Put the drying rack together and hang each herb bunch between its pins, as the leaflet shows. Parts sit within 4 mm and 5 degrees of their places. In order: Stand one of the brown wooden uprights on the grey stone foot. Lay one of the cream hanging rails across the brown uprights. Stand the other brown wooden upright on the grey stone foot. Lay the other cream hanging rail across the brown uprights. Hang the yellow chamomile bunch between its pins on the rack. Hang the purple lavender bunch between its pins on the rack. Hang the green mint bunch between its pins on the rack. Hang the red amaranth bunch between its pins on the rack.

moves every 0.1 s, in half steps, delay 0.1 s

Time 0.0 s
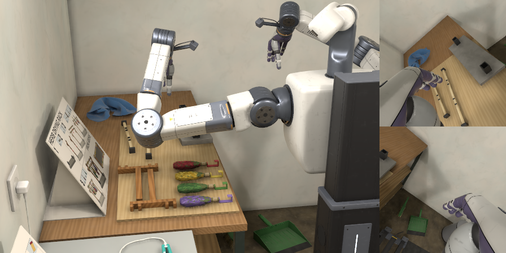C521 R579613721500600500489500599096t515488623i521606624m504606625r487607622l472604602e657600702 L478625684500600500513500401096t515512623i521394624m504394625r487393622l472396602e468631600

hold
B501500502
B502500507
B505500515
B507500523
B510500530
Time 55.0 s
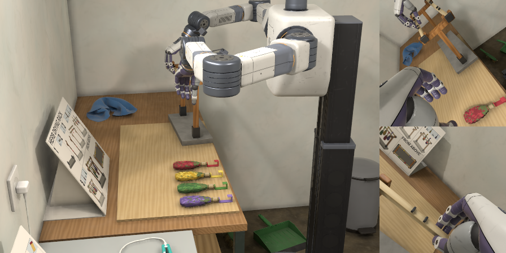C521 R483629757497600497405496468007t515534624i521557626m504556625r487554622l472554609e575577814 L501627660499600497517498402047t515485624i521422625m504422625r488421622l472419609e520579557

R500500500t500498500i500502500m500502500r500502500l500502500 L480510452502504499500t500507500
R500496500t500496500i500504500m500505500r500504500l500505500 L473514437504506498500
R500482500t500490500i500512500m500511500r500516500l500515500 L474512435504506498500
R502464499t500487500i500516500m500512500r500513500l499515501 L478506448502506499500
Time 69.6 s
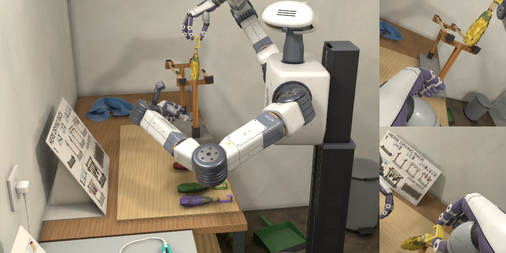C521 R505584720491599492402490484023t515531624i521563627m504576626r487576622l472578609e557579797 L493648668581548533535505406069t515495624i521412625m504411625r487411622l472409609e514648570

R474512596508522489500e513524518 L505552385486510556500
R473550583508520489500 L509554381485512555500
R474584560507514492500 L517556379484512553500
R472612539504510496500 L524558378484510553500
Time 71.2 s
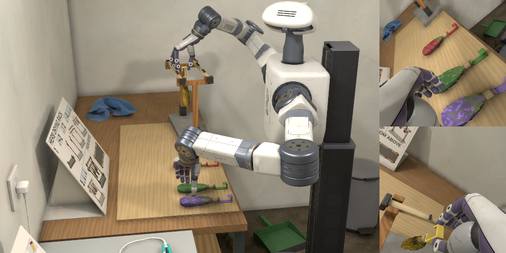C521 R492623747500600501400500502023t515531624i521563627m504576625r487576622l472578609e564603810 L500680602500600500511500401069t515495624i521412625m504411625r487411622l472409609e567628533

R493502495498504505500 L497522499
R487504493498506505500 L498538496
R483504493498506505500 L500546496
R479504495498504505500 L500546496
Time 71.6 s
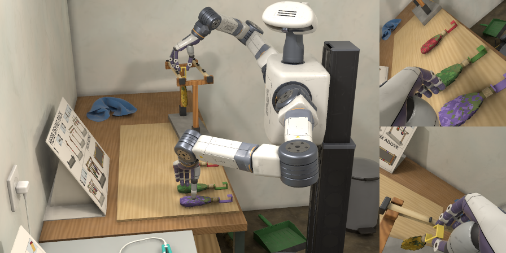C521 R491623747497600500400497504023t515531624i521563627m504576625r487576622l472578609e564603810 L500684602500600500511500401069t515495624i521412625m504411625r487411622l472409609e566629533

R479502495 L501536497
R480502496 L501524497
R485502496 L502514499
R492508497 L500506500
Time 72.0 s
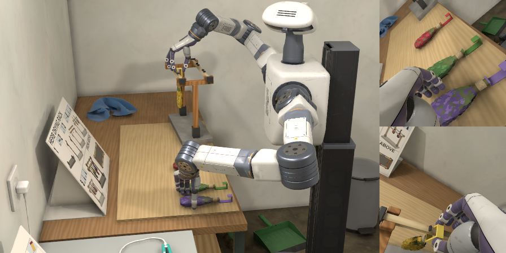C521 R486624745495600499400495506023t515531624i521563627m504576625r487576622l472578609e561601809 L500692601500600500511500401069t515495624i521412625m504411625r487411622l472409609e566631533

R499514498
R500522500
R498524501
R497520499 L500500500
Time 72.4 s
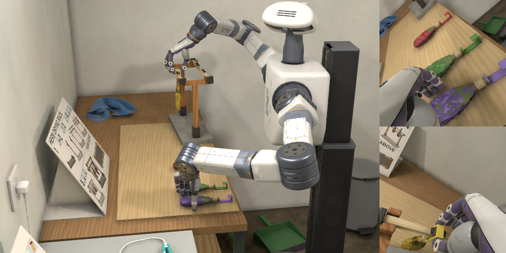C521 R486626745495600499400495506023t515531624i521563627m504576625r487576622l472578609e561602809 L500692601500600500511500401069t515495624i521412625m504411625r487411622l472409609e566631533

R500514500
R500508500
hold
hold
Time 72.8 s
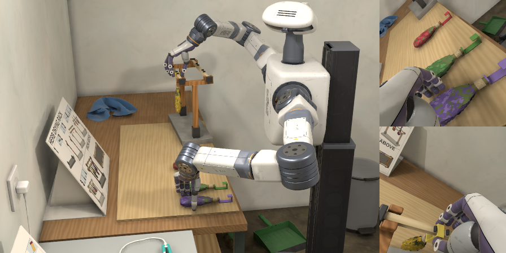C521 R485629745494600499400494506023t515532624i521563627m504576625r487576622l472578609e561603809 L500692601500600500511500401069t515495624i521412625m504411625r487411622l472409609e566631533

Lt501492500i500508500m500507500
Lt502484500i500512500m500511500
Li500511500m500511500
Li500509500m500509500
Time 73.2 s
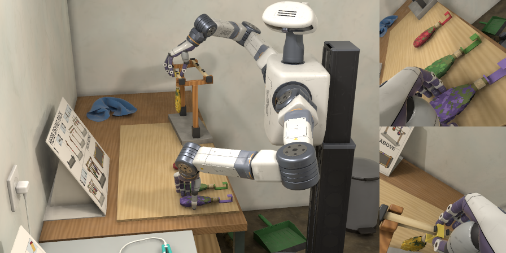C521 R485629745494600499400494506023t515532624i521563627m504576625r487576622l472578609e561603809 L500692601500600500511500401046t517482625i521422625m504421626r487411622l472409609e566631533

hold
Lt500495500i500508500m500508499
Lt500494500i500509500m500509498
Li500509500m500510498
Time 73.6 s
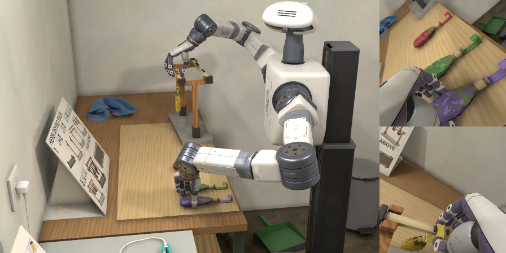C521 R485629745494600499400494506023t515532624i521564627m504576625r487576622l472578609e561603809 L500692601500600500511500401043t517483625i521426626m504425626r487411622l472409609e566631533

Li500509499m500510497
Li500508498m500508497
Li500504498m500506497
hold
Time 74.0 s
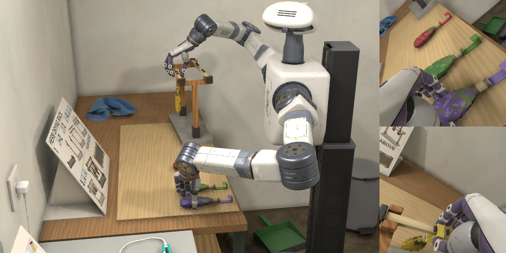C521 R485629745494600499400494506023t515532624i521564627m504576625r487576622l472578609e561603809 L500692601500600500511500401042t517487625i521430625m504429625r487411622l472409609e566631533

hold
Rt500499500i500495499 L500494500
Rt501500500i500499500 L498482501499498498500
R500504500t500498500i500502500m500502500r500502500l500502500 L497464513501498493500
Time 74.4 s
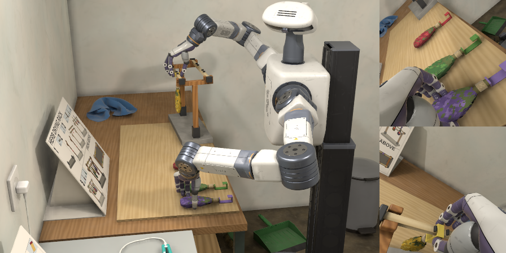C521 R485629745494600499400495506024t514531624i521564627m504576625r487576622l472578609e561603809 L500691601500600500512500401042t517486625i521429625m504429624r487411622l472409609e566631533

R502498499t500497500i500505500m500505500r500505500l500505500 L497450530502498486500
R504482494t500490500i500512499m500507500r500507500l500507500 L496438558505498475500
R504462485t500490500i500511499m500502500r500502500l500503500e493474490 L493432584508496462500e411540532
R507440465498498501500i500506499m500497500r500496500l500497500e482456482 L491430603509496451500e387544546
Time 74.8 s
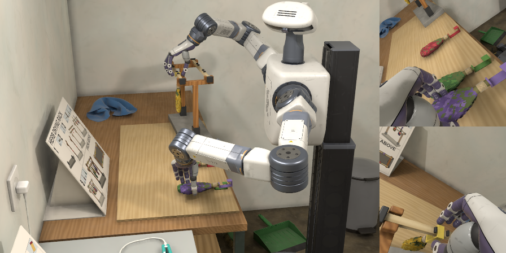C521 R486627744495600499400495506037t514525624i521572626m504582626r487582622l472584609e561603809 L500681609512599502513501401042t517486625i521429625m504429624r487411622l472409609e561634535

R512424444m500492500r500493500e473442473 L493430615510496444500e377542562
R518418421499496503500t501499500i500499500l500495500e463430463 L496430621511496441500e381536571
R525418402499494503500i500499500l500496500 L496428625511494441500e389528578
R529424393499494503500 L493430624511494441500e399524584
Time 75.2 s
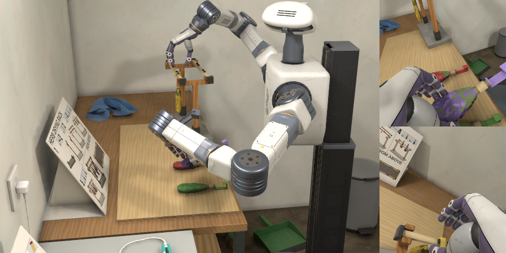C521 R488612732493600498400494504040t515520624i521575626m504575626r487576622l472579609e556592804 L500667632548587510516502401042t517486625i521429625m504429624r487411622l472409609e538642546

R534430386499494503500 L492434625512494440500e408522589
R541442381499496503500 L490436622512494440500e420520590
R548448373499496503500 L490436622512494440500e430520592
R547458380499496503500 L492436618512494440500e442520590
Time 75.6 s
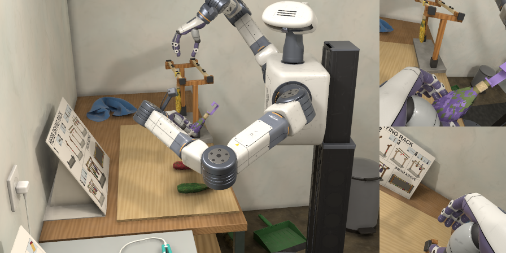C521 R496599710492600498400492501040t515520624i521575626m504574625r487575622l472577609e548576791 L498652657578560518521502402042t517486625i521429625m504429624r487411622l472409609e519646563

R541466394499496503500 L496440616512494440500
R528478423 L497444605511496445500
R519486450500498500500 L497452591510496453500
R511492477 L497466564507496465500e490534556
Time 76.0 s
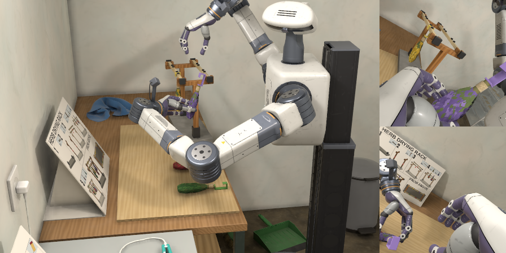C521 R503593690490599498400490499040t515520624i521575626m504574625r487575622l472577609e545563775 L498639679594524524524501403042t517486625i521429625m504429624r487411622l472409609e508650581

R504496494 L499480538504496478500e498530537
L499490516
hold
hold
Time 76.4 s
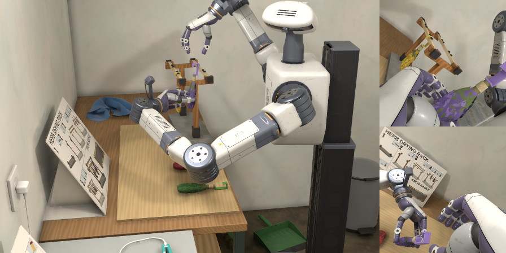C521 R504592689490600498400490498040t515520624i521575626m504574625r487575622l472577609e544561773 L497635686596510526526500403042t517486625i521429625m504429624r487411622l472409609e507655589

L500500500
hold
R500506500498498501500
R501514502497496504500
R501528502496492504500
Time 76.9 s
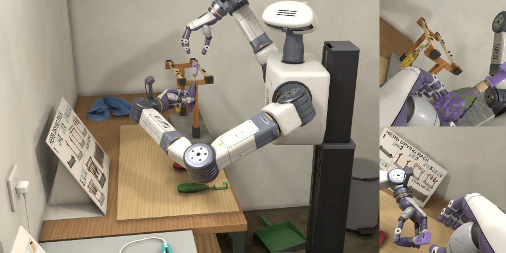C521 R504593689490599497401490498040t515520624i521575626m504574625r487575622l472577609e544561773 L497635686596511526526500403042t517486625i521429625m504429624r487411622l472409609e507655589

R501540502494492505500
R498542501494492505500
R497538499
R496528497
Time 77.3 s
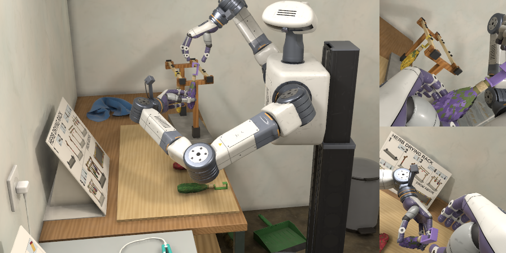C521 R504600689487599493401486493040t515520624i521575626m504574625r487575622l472577609e543565777 L497635686596511526526500403042t517486625i521429625m504429624r487411622l472409609e507655589

R498520496
R499510498
R500506500
hold
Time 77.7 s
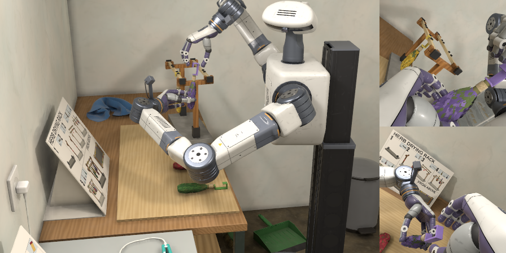C521 R504604688487599493401486493040t515520624i521575626m504574625r487575622l472577609e541566778 L497635686596511526526500403042t517486625i521429625m504429624r487411622l472409609e507655589

hold
hold
Rt501511500i501494501
hold
Ri500494501
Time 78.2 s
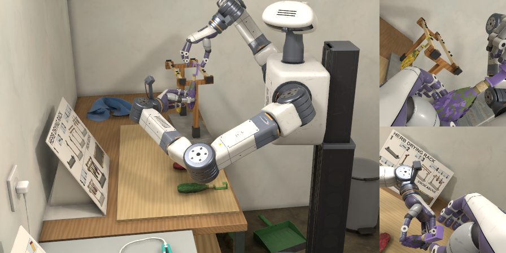C521 R504604688487599493401486493030t516527624i522570627m504574625r487575622l472577609e541566778 L497635686596511526526500403042t517486625i521429625m504429624r487411622l472409609e507655589

Ri499492500
Ri499491499
Ri500491499
Rt500502500i500489497
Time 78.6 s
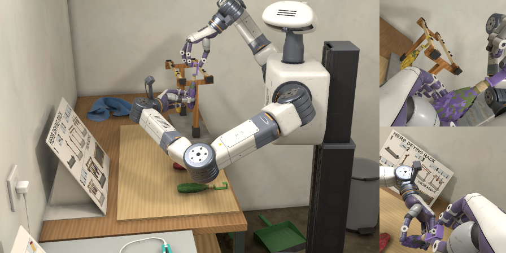C521 R503604688487599493401486493024t516530624i521564627m504574625r487575622l472577609e541566778 L497635686596511526526500403042t517486625i521430625m504429624r487411622l472409609e507655589

Rt500505500i500487496
Ri499486496 Li500497501m501496502
Ri499487495 Li500495501m501493502
Ri498488495 Li500495501m502492503
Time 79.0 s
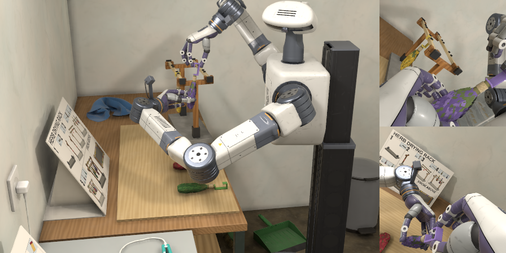C521 R504604688487599493401486493025t516526626i522558626m504574625r487575622l472577609e541566778 L497635686596511526526500403044t517483625i521425626m504424626r487411622l472409609e507655589

Ri498491496
Li499503499m500502500
Lt500499500i500503500m499503500
Lt500501500i500501500m499501499
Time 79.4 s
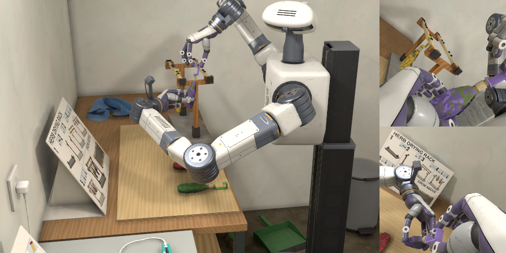C521 R504604688487599493401486493026t515525626i520558625m504574625r487575622l472577609e541566778 L497635686596511526526500403043t516480625i521423626m505421627r487411622l472409609e507655589

Lt500503500i500498500m500498499r500498500l500498499
Lt500505500i500495500m500495499r500495500l500496498
Lt500511499i500490499m500490499r500489500l500492497
Lm500493499r500492500l500493497
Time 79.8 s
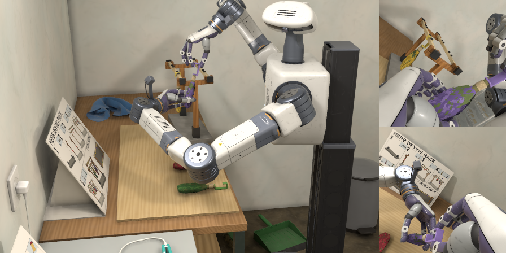C521 R503604688487599493401486493026t515525626i520557625m504574625r487575622l472577609e541566778 L497635686596511526526500403051t516485625i521420626m505418626r487408622l473409608e507655589

Lt499507499m500497499r500499499l499496499
Li500499500r500505499l499502501
Lr500508500l499505502
L499500498r500508500l500506502
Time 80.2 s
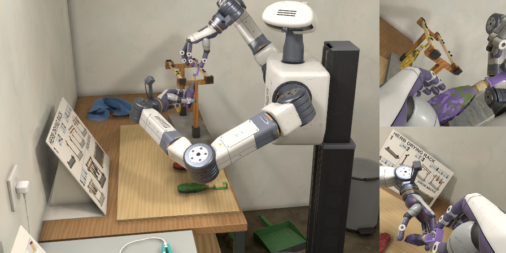C521 R504604688487599493401486493026t515525626i520557625m504574625r487575622l472577609e541566778 L497635686596511526526500403065t515493624i521413625m505413625r487406621l472405607e507655589

R501494506e512498505 L491498496r500506500
R503488514 L480498492
R504474534 L473502482499500507500
R504458556501502497500 L471510470497502517500
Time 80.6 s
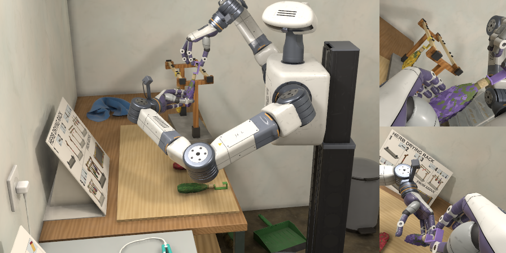C521 R504602690487599493401486493026t515525626i520557625m504574625r487575622l472577609e543566779 L495634685596511526526500403065t515493624i521413625m505413625r487412621l472411609e507655589

R501440582 L478524453495502530500m499501500
R500428598503502496500 L494538440493502544500
R502426606503502496500e546530551 L510550430492502555500
R501432609504504494500e545528545 L518558426491504563500
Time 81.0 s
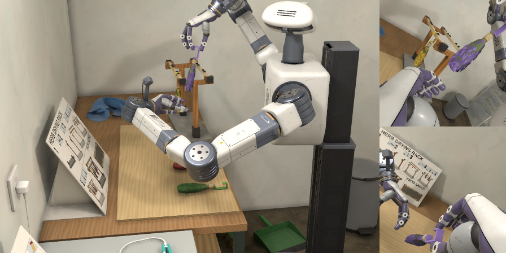C521 R504590707488599494401488494026t515525626i520557625m504574625r487575622l472577609e549571788 L492641675591533524525502403065t515493624i521413625m504414625r487413621l472411609e507652585

R495448615504504494500e539532541 L523562421490504564500e538482420
R486470623506506490500e531540540 L522562419490504564500t500499500e547484416
R478498630506506490500e528550542 L519564414490504564500e557484413
R471526629506506490500e526560543 L515566410487506563500
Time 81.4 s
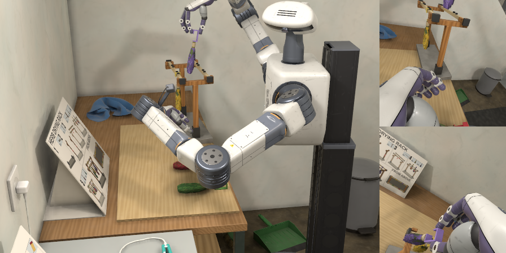C521 R502581730494600496400494497026t515525626i520557625m504574625r487575622l472577609e557578797 L496654659569570519521506402065t515493624i521413625m504414625r487413621l472411609e515649569

R470552618504506491500e526568543 L509568403485506564500
R470576605505504493500e528572542 L505570399485506564500
R472592590504504496500 L506566401486506561500
R472604582 L507558407487506558500
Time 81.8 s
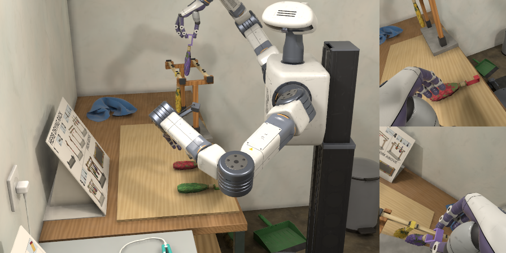C521 R496595755499600499400499500026t515525626i520557625m504574625r487575622l472577609e564595807 L496671637528596507515503401064t515493624i521413625m504414625r487413621l472411609e534645549

R470608578502502499500 L507550420489504550500
R467602573502502499500 L507538438492502538500
R464588563 L505526462494502523500
R467576546 L504514480
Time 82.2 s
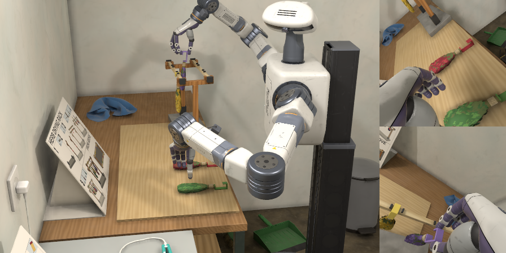C521 R490613768500600500400500502025t515525626i520557625m504574625r487575622l472577609e569606812 L497678625502600501512501401064t515493624i521413625m504414625r487413621l472411609e548641541

R474556529500502500500 L501506493
R487532513
R495514503
L500500500
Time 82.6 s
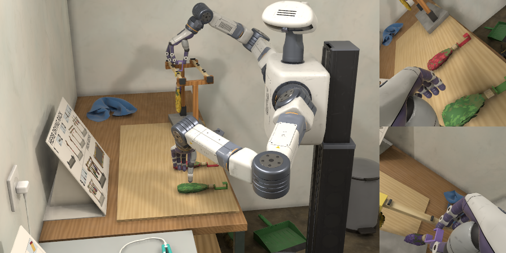C521 R486623773501600500400501502025t515525626i520557625m504574625r487575622l472577609e572612813 L497680623500600500512500401064t515493624i521413625m504414625r487413621l472411609e551640539

hold
hold
R496498500501500497500 L500514500
R490498498501498493500 L502530499
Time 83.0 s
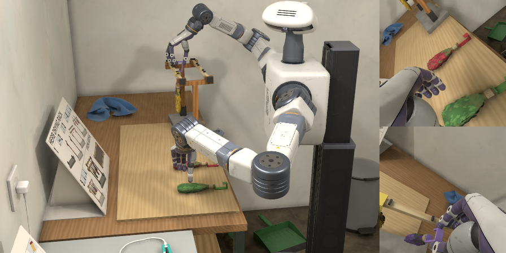C521 R486623773501600500400501502025t515525626i520557625m504574625r487575622l472577609e572612813 L497680623500600500512500401064t515493624i521413625m504414625r487413621l472411609e551640539

R483500497501496488500 L502546499
R478500496500494487500 L500552500
R472500494499496489500e470472488 L500546500
R470500495501498493500 L500536500501500502500
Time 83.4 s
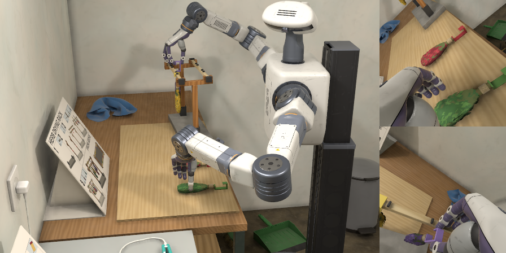C521 R483623772508600501400508500025t515525626i520557625m504574625r487575622l472577609e568609812 L497689623500600500512500401064t515493624i521413625m504414625r487413621l472411609e552642539

R472500494i502501500 L500522500
R478502496i503502501 L500510500
R486508498i503502501
R493514499i502498500
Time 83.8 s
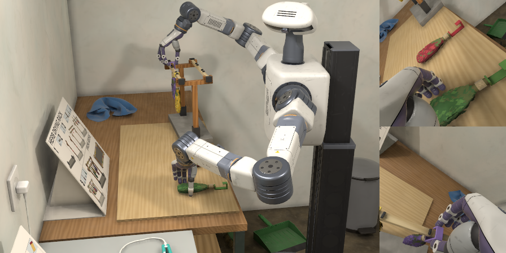C521 R478623771510599501401510499024t515529626i522562626m504574625r487575622l472577609e563605810 L497693623499600500512500401064t515493624i521413625m504414625r487413621l472411609e552644539

R498520501i500493498
R500522500i499492498
R500520500
R501514502
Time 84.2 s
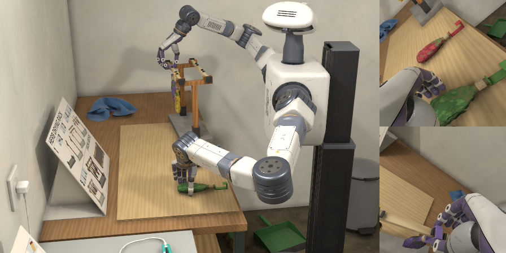C521 R477628771510599501401510499023t515529626i523561626m504574625r487575622l472577609e563607810 L497693623499600500512500401064t515493624i521413625m504414625r487413621l472411609e552644539

hold
hold
hold
R500502500
R500500500
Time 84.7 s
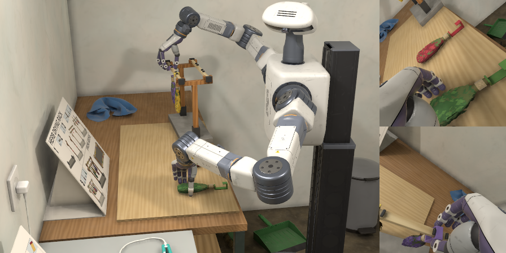C521 R477628772510600501400510499023t515529626i523561626m504574625r487575622l472577609e564607811 L497693623499600500512500401064t515493624i521413625m504414625r487413621l472411609e552644539

R499498498500502500500
R497498499501504502500
R498502496504504503500
R498506496
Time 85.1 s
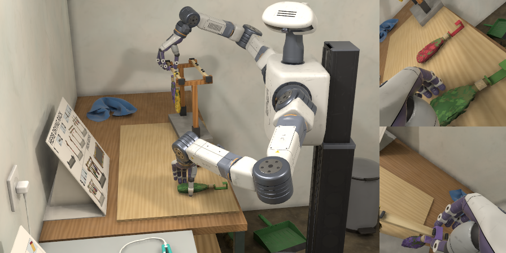C521 R477628771509600501400509501024t515528626i523560626m504574625r487575622l472577609e564607810 L497693623499600500512500401064t515493624i521413625m504414625r487413621l472411609e552644539

R501508497
R500508500
R501508502
hold
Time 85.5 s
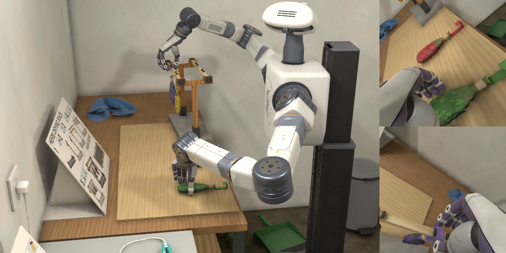C521 R477629771509600502400509502024t515528626i523560626m504574625r487575622l472577609e564607810 L497692623499600500512500401064t515493624i521413625m504414625r487413621l472411609e552644539

hold
hold
Lt502486500i500512500m500510500
hold
Li500511500m500510500
